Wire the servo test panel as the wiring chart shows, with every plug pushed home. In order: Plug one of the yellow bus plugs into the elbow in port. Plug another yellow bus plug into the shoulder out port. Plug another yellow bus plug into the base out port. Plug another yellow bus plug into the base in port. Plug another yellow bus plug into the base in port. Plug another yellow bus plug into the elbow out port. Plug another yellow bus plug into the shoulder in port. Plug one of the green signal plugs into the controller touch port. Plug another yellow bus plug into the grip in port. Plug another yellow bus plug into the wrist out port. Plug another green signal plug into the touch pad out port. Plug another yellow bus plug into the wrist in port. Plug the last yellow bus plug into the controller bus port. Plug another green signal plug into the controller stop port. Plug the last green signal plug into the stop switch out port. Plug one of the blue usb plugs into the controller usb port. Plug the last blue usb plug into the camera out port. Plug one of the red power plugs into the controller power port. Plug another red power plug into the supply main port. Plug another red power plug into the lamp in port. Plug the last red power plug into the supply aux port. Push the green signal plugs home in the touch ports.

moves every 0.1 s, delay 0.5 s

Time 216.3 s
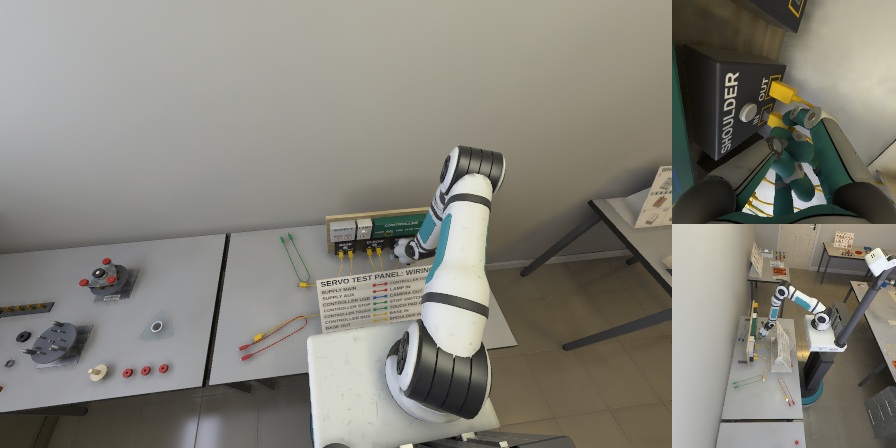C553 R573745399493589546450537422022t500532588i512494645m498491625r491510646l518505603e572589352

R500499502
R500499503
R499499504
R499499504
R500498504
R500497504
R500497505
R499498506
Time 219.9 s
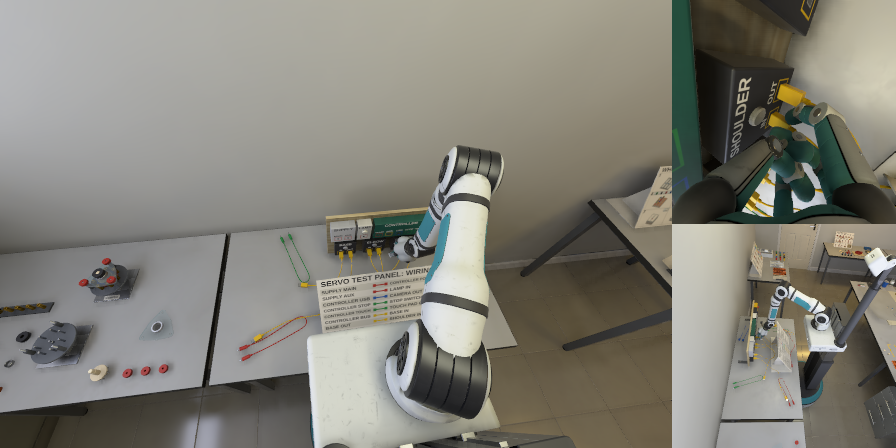C553 R573745401493588546450537422026t500532587i518493644m497491625r487516645l518506603e571589352

Ri489498500
Ri489498500r501499500
Ri495501500
Ri503503501r501500501
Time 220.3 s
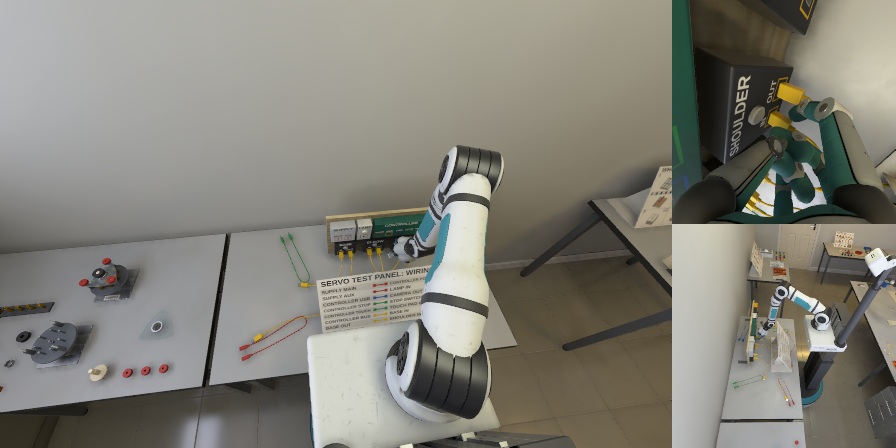C553 R573745401493589546450537422027t500532586i522492645m497491625r486517646l518506603e572589352

Ri507503500
Ri511504500
R500494498500500501500i506502500
R500485496i502500501
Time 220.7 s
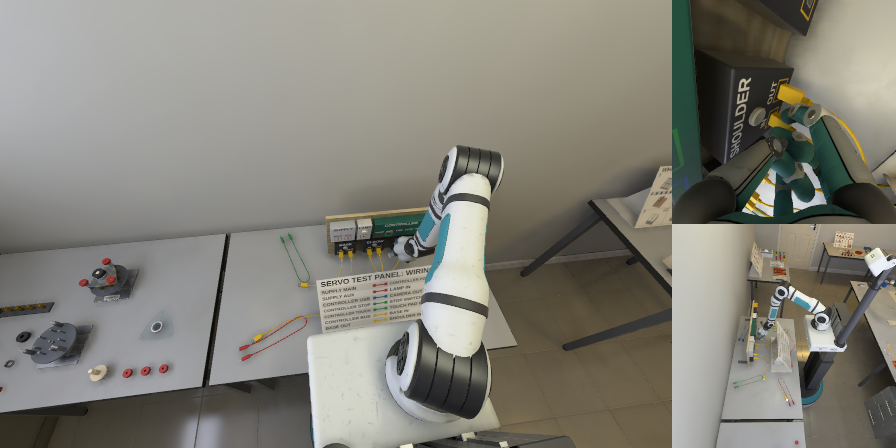C553 R573745401493588546450537422026t500532587i512490646m497491625r487516645l518506603e571589352

R504477492499497500500r501500500
R510473487497492500500
R518475483496487498500
R525482481496481495500
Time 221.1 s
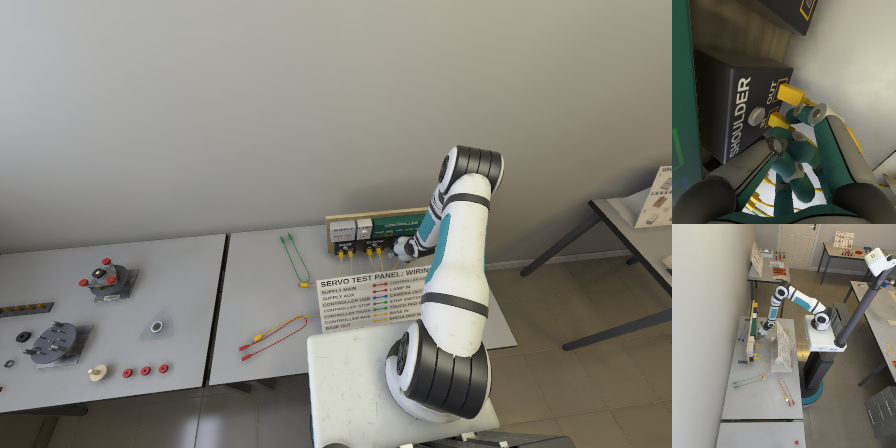C553 R573744401493588546450537422026t500532586i519494646m497491625r487516646l518506603e571589352

R532490481497479493500
R540494485500480494500
R542499482502485497500
R541507471502492502500
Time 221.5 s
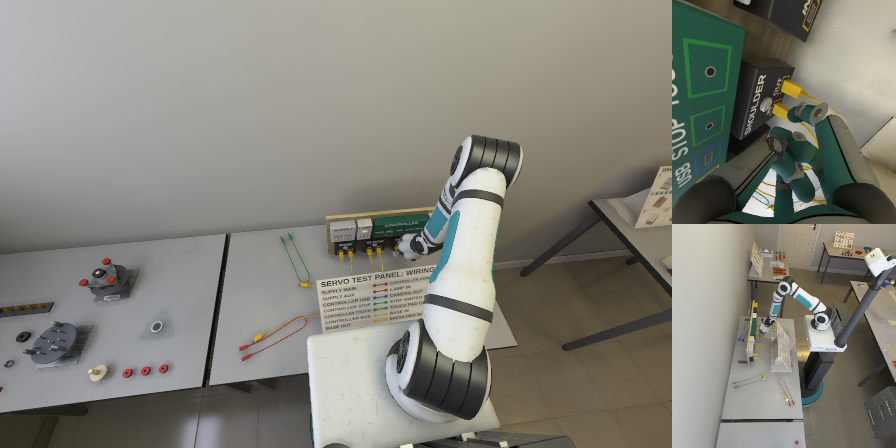C553 R576735397489590543457535417026t500532587i519494647m497491625r488516646l518506603e574581348

R539512466503502506500
R539513466505513507500
R533515473505519506500
R523520483503521503500
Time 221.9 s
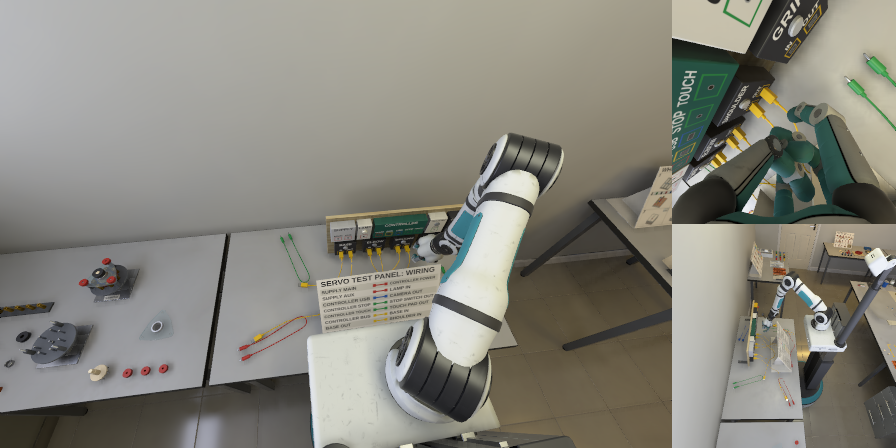C553 R591731390486591538485536408026t500532587i519494647m497491625r488516646l518506603e584576341

R513521494501519501500
R504519500500514500500
R500513502500508499500
R499505500500504499500
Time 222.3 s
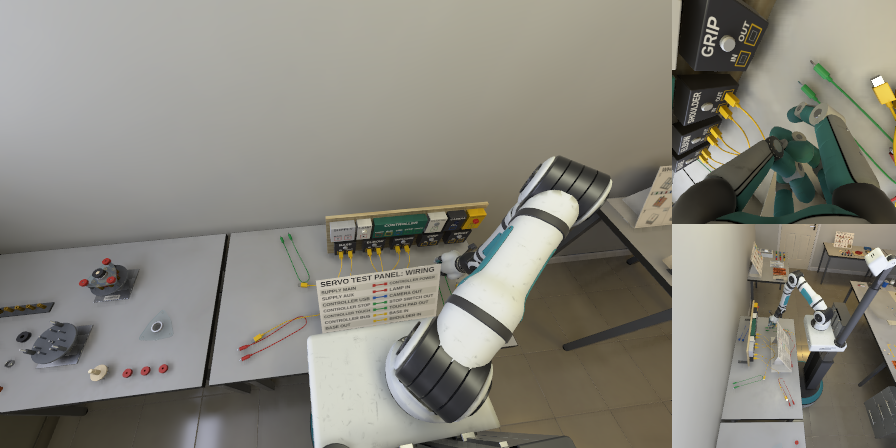C553 R608736376482588544474539412026t500532587i519494647m497491625r488516646l518506603e601581332

hold
R499499499
hold
hold
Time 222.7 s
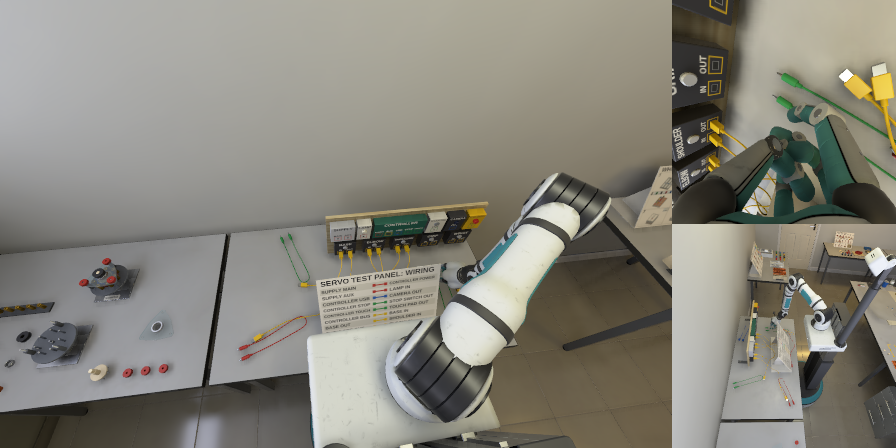C553 R613745374491587549453540421026t500532588i519494647m497491625r488516646l518506602e606589330

hold
hold
hold
R498499499
hold
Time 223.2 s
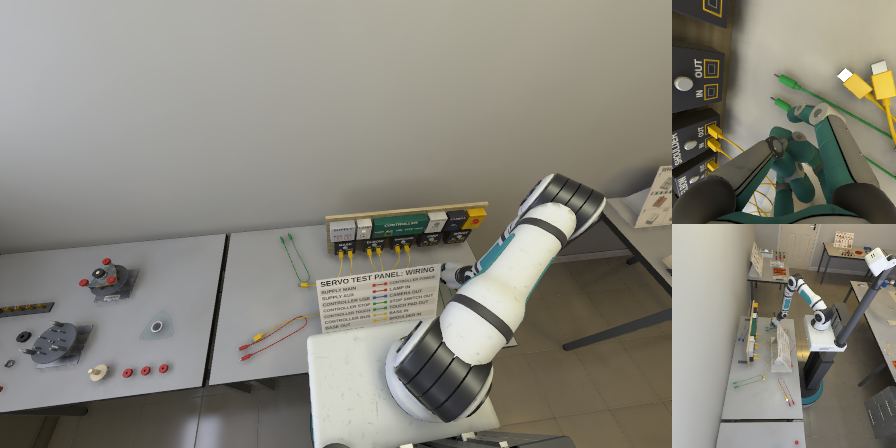C553 R613746374493587549452540422026t500532587i519494647m497491625r488516646l518506603e606591331

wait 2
R501497488500501500500
R503496475499503500500
R506494461497505500500
R508494450496507499500
R509497443495508499500
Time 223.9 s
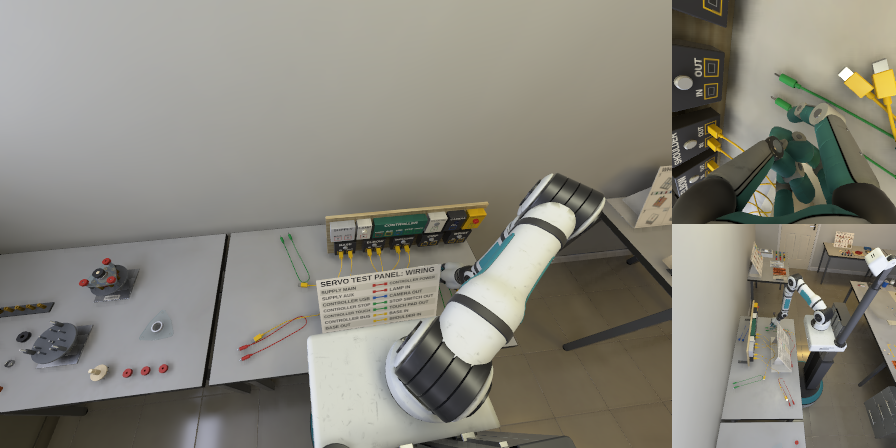C553 R613746374493587549452540422025t500532586i519494647m497491625r488516646l518506603e606591331

R509499441494510500500
R508502446494511501500
R506504454495510500500
R504504465497508500500
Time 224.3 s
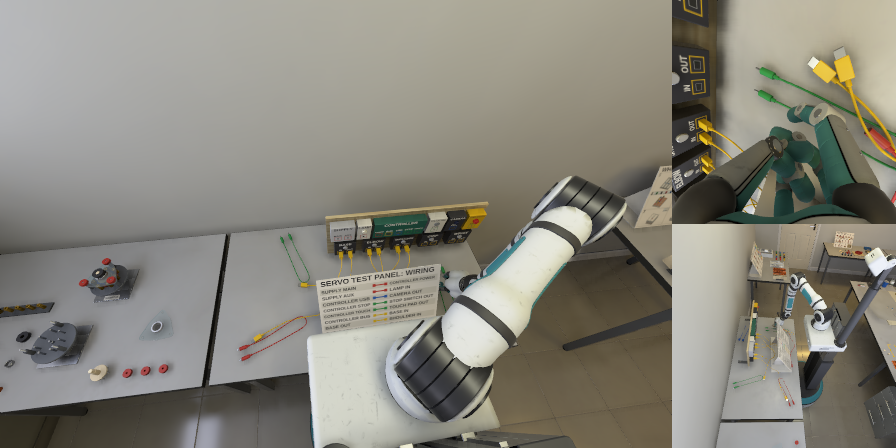C553 R615744362496588547447538424026t500532587i519494647m497491625r488516646l518506603e609588327

R503502476498506500500
R501501488498504500500
hold
hold
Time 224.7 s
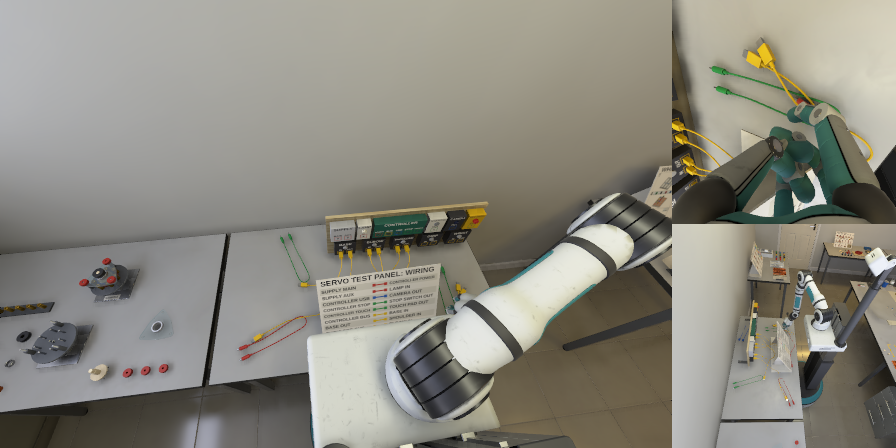C553 R619744338502592540436532430025t500532586i519494647m497491625r488516646l518506603e617585314

hold
hold
Ri492503500r505494500
hold
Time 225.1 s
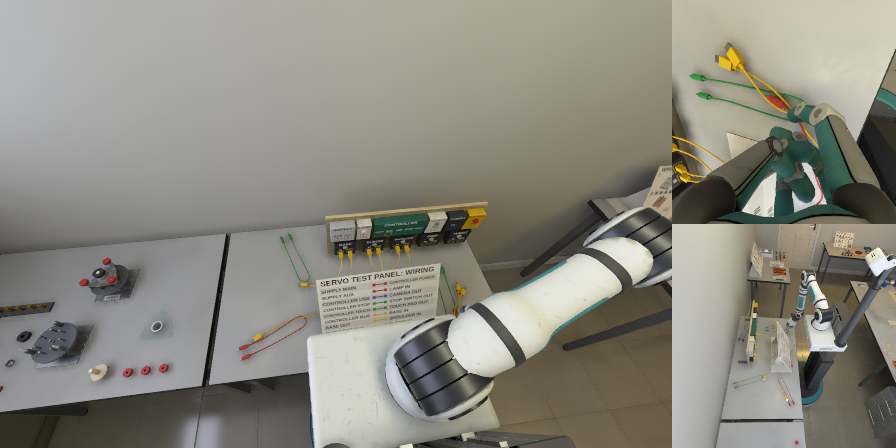C553 R620746329505593537431530434026t500532587i519494647m497491625r488516646l518506603e621586308

hold
hold
hold
hold
hold
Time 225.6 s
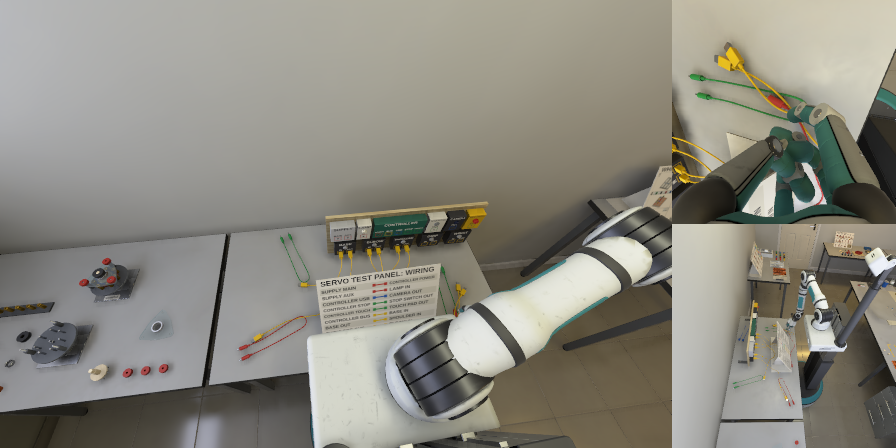C553 R620746329505593537431530434025t500532587i518494647m497491625r489515647l518506603e621586308

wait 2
R505505506501500499500
R510512512
R509516511500501499500
R505517507
R501514503
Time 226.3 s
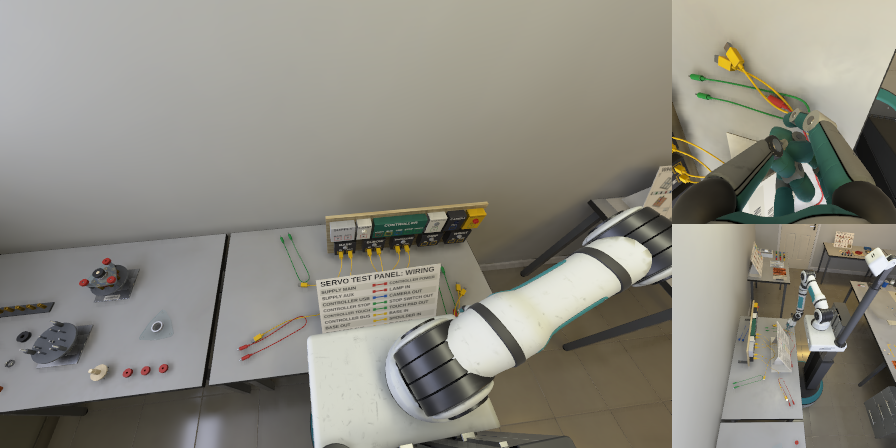C553 R620746329505593537431530434021t500532587i511496647m497491625r493510646l518506602e621586308

R499509500
R496506500
R493504500
R493504501
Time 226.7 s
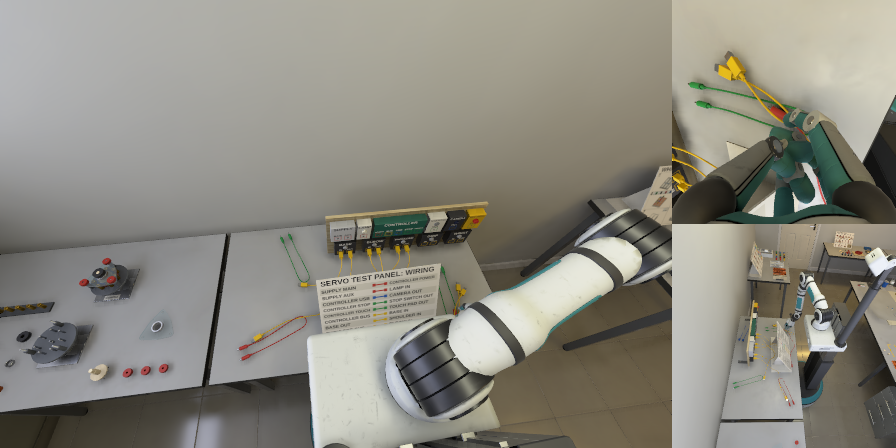C553 R624750333506593538431531435020t500532586i511496647m497491625r493510646l518506603e622590310

R494505501
R496505501r499500501
R498505502r497502503
Rr495505505
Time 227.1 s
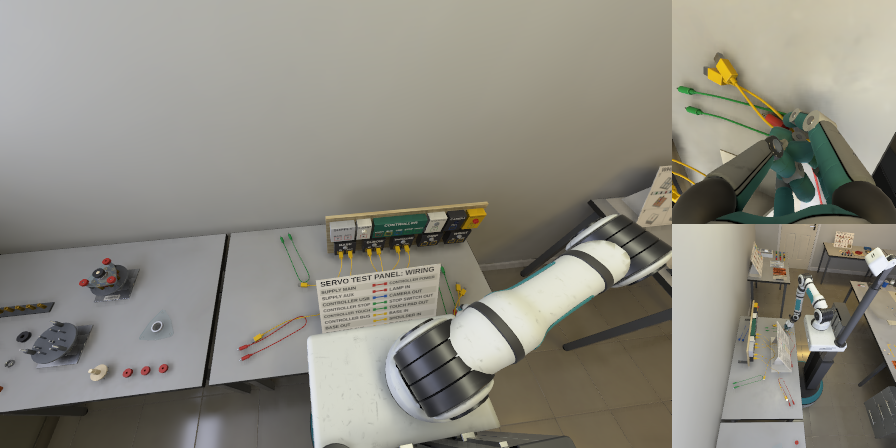C553 R624755334506592538431531435021t500532587i511496647m497491625r493510646l518506602e622596312

Rr494509506
Rr492514508
Rr490518508
Rr489521509
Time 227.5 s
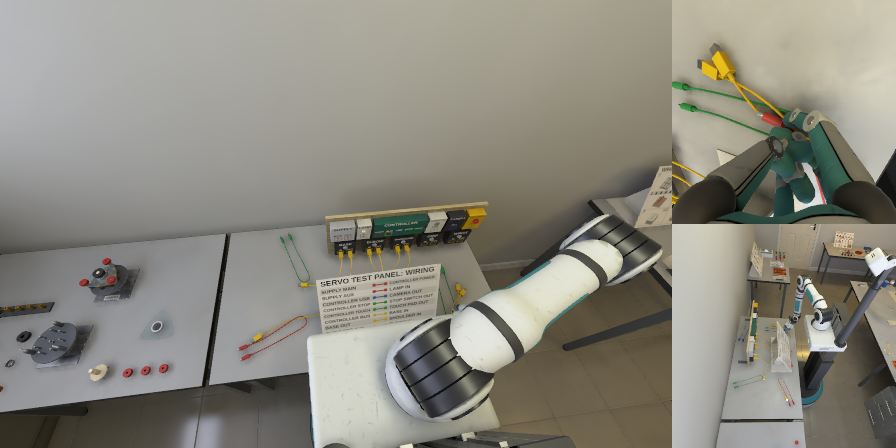C553 R621757334506593537431531435018t500532586i511496647m497491625r495507644l518506603e622598313

Rr490522508
Rr496512504
R499502500r499508502
Rr501503500
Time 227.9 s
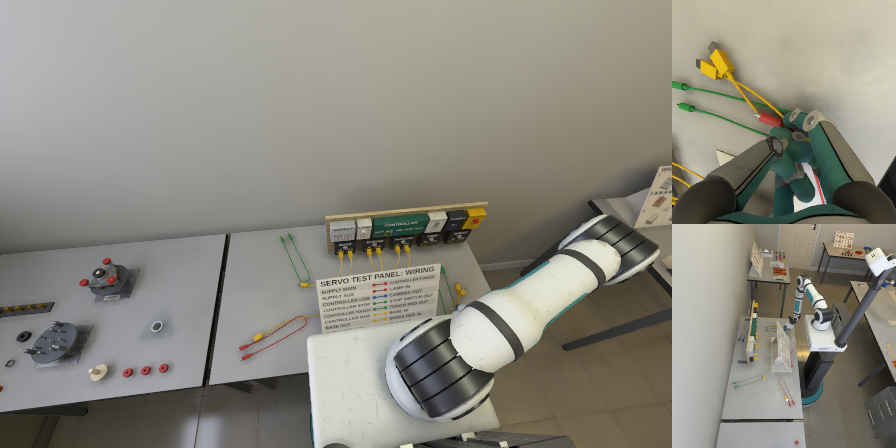C553 R621758335506592538431531435018t500532587i511496647m497491625r495505645l518506603e622598314

Ri489503494r498506499
Ri483505489r504496499
Ri485505489r512483488
Ri490503491r511484489
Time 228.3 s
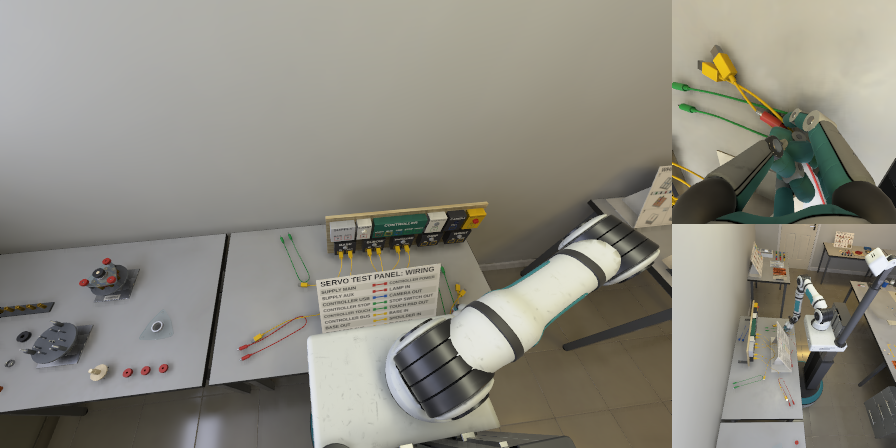C553 R621758335506592538431531435024t500532586i511496647m497491625r490514649l518506603e622598314

Rm490491482r511485487
hold
hold
Rr509489490
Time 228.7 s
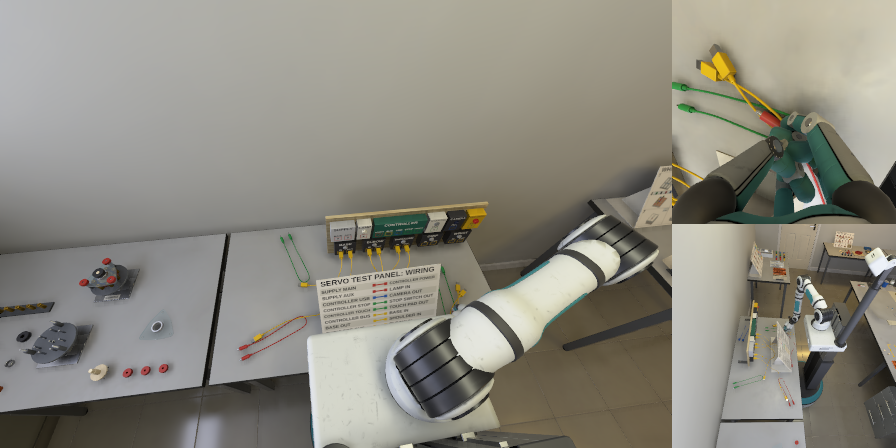C553 R621758335506592538431531435023t500532587i503499642m497491625r491513647l518506603e622598314

hold
hold
hold
R499492498
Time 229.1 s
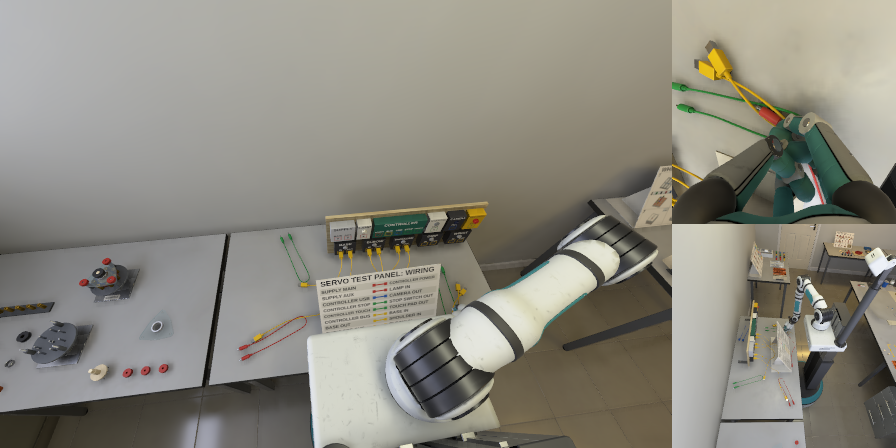C553 R621758335506592538431531435018t500532587i501497640m497490624r495506643l518506602e622599314

R499486496499500501500
R499484496
R498486496
R499492498
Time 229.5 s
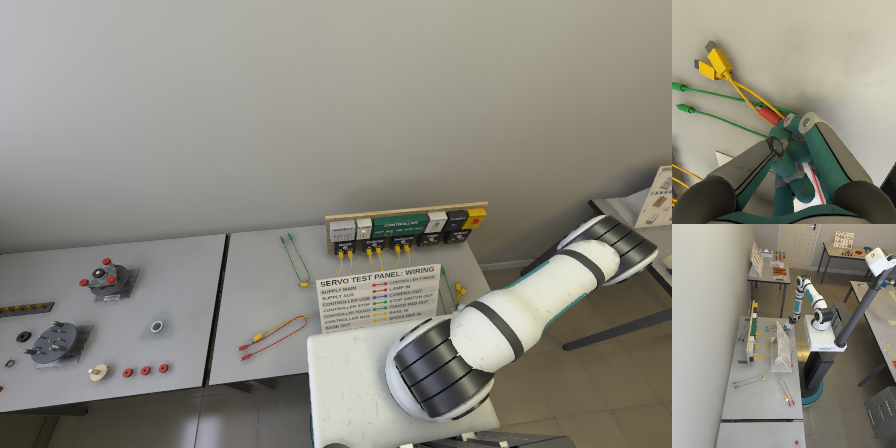C553 R621758335506592538431531435018t500532586i501497640m497490624r495505643l518506602e622599314

hold
hold
hold
hold
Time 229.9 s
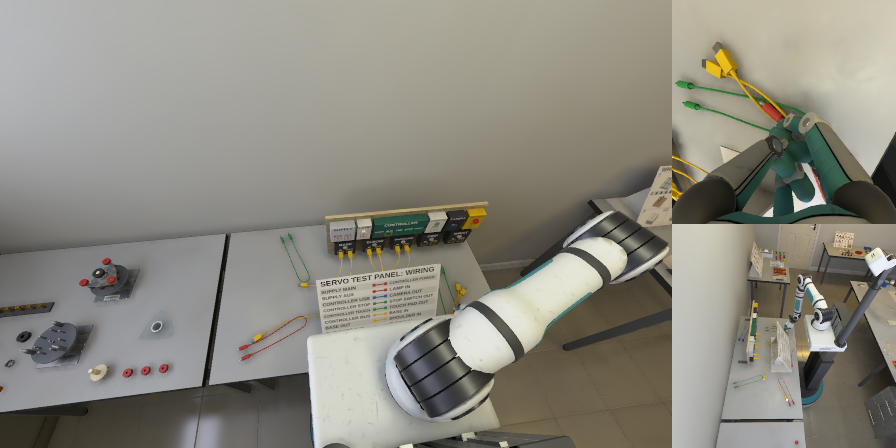C553 R621754334505593537430530435018t500532587i501497640m497490624r495505643l518506602e621594313

Ri514498507r496508504
hold
Ri513499506
hold
hold
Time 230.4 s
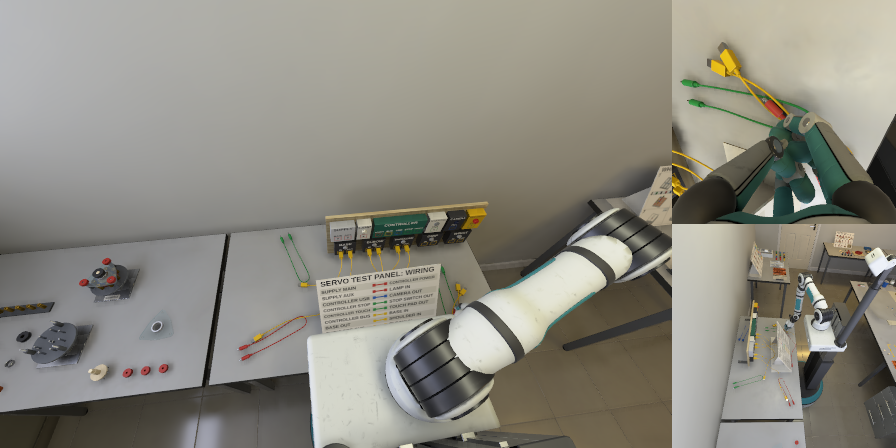C553 R621752333505593537430530435018t500532587i501497640m497490624r495505643l518506602e621592312

hold
hold
hold
hold
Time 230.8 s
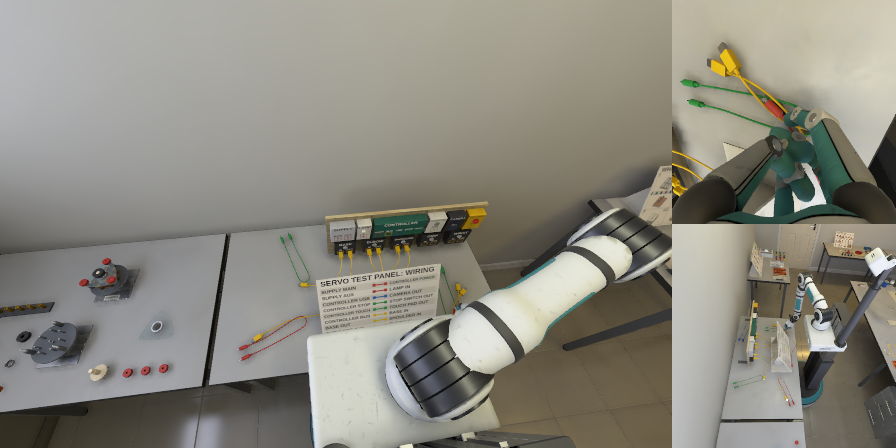C553 R621752333505593537430530435023t500532588i514495646m497490624r491512647l518506602e621592312

R500500505500503500500
R502502510500506500500
R502507514501508500500
R502511515501508499500
R501511510
R500509504
R500505500500501500500
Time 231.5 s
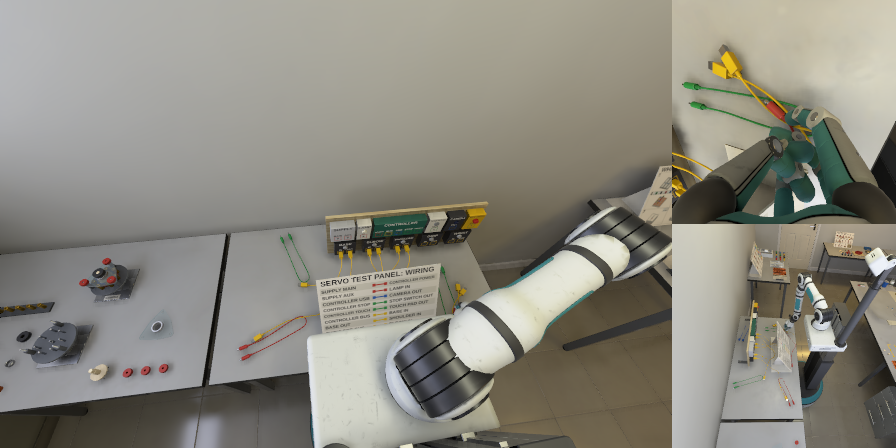C553 R621752335506593537428530437023t500532587i515495646m497490625r491513647l518506602e621592313

hold
hold
Rr499500499
hold
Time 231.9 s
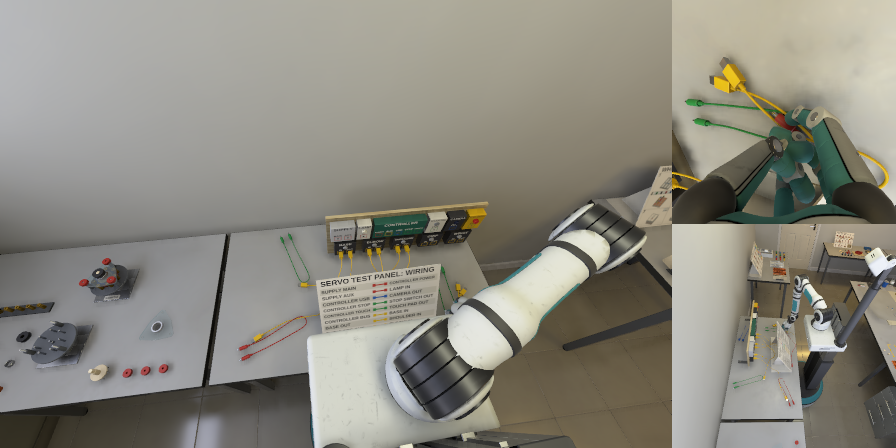C553 R623757340510593536423531443023t500532586i515495646m497490625r491513647l518506603e619596318

hold
hold
hold
Rr500500501
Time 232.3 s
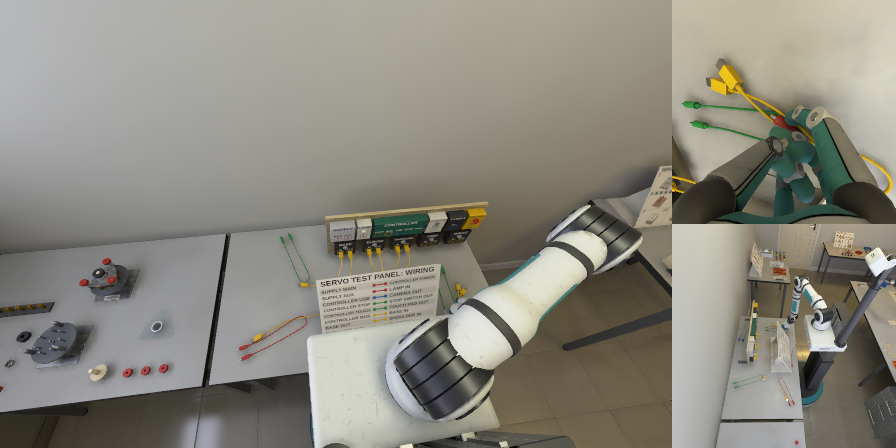C553 R623758340510593536423530444023t500532587i515495646m497490625r491513647l518506603e619598319

R499500500
R499502500
Rr501500500
hold
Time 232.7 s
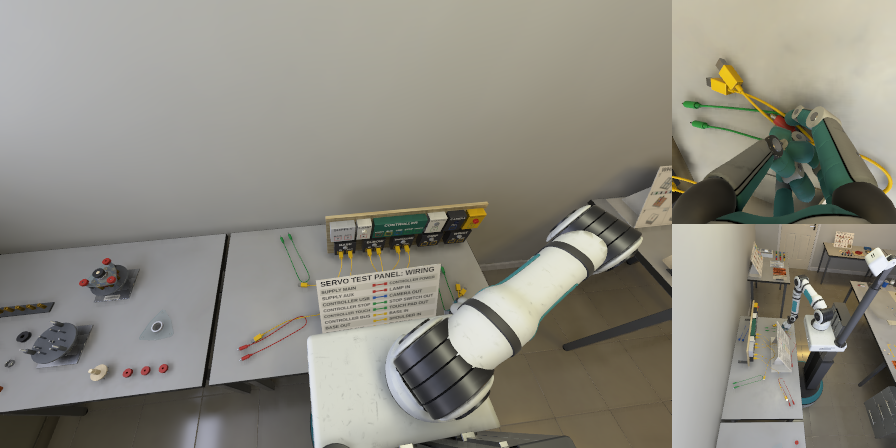C553 R623758340510593536423530444023t500532587i515495646m497490625r490513646l518505602e619598319

hold
hold
hold
hold
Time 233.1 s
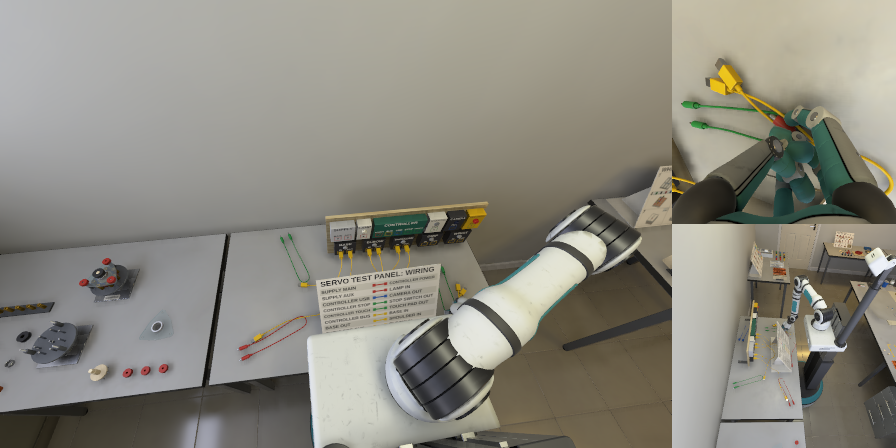C553 R623758340510593536423531444024t500532587i514495646m497490625r490513647l518506603e619598319

hold
Ri484506492r511486491
hold
Ri484506491r510486491
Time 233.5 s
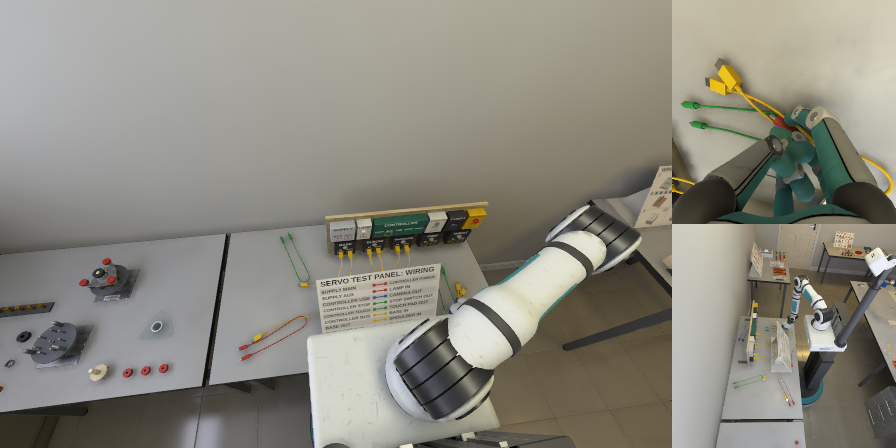C553 R623758340510593536423531444024t500532588i514495646m497490625r490513647l518505602e619598319

Ri483508488r513486488
R500500499
hold
hold
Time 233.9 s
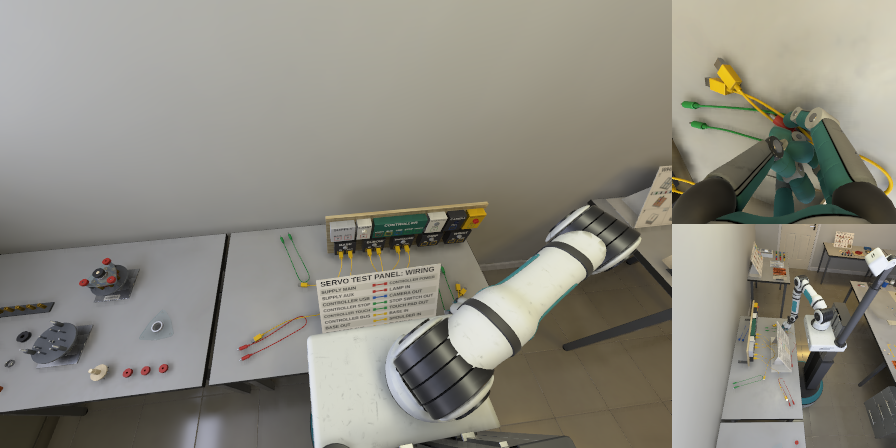C553 R623758340510593536423531444021t500532587i511496645m497490625r492510645l518506603e619598319

Ri485510489
hold
hold
R499492499
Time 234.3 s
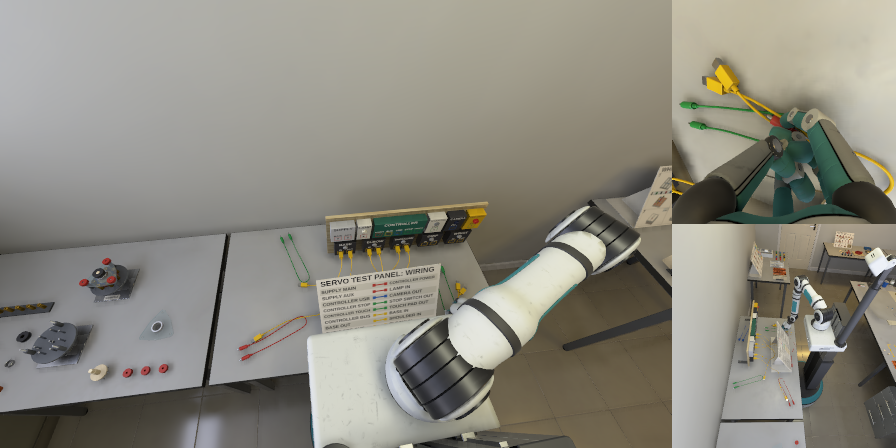C553 R623759340510593536423530444020t500532587i509494645m497490625r491507645l518506602e619599319

R500484498
R501480497
R502480495
R502482494
R503485495
R501492497
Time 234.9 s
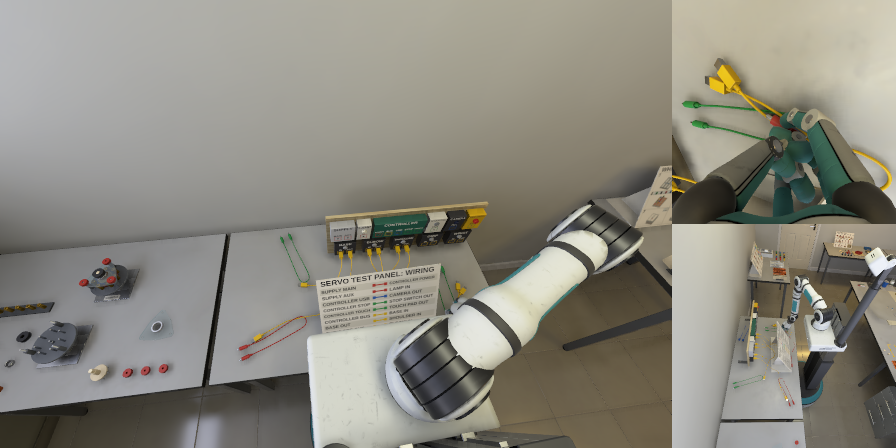C553 R623756340510593536423531444020t500532587i509494645m497490625r492507645l518506603e619598319

hold
R499499500
hold
hold
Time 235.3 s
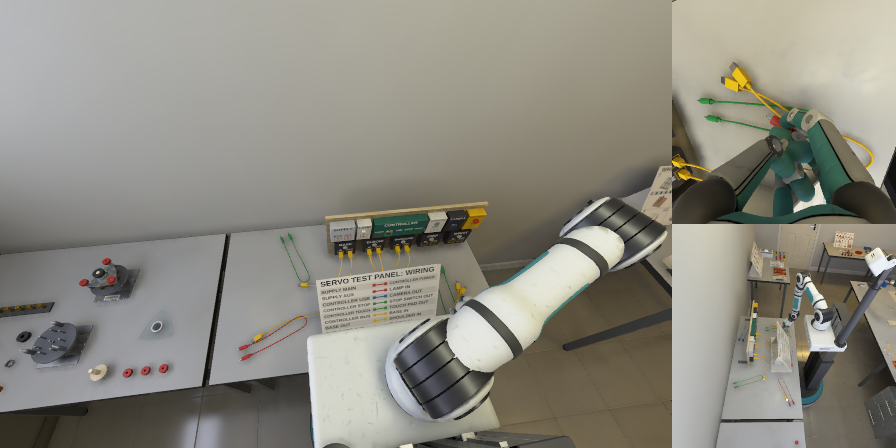C553 R624749338510593536423531444020t500532588i509494645m497490625r492507645l518506602e618589316

hold
R503500496500507500500
R507500491500516501500
R511501486500524501500
R515502483500530501500
R517506481499532500500
